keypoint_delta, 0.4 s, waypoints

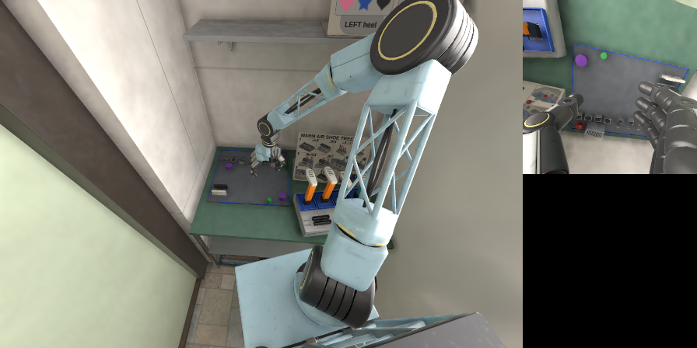R 24 707 622, -5 100 6, -99 -4 -9, 91, tips 0 -58 176, 30 56 178, 0 56 178, -30 56 178. Base. Camera 952, 0 77 64, 100 0 0

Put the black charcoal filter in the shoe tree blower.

R349566552510498484500501502t500500500i500500500m500500500r500500500 B500500500
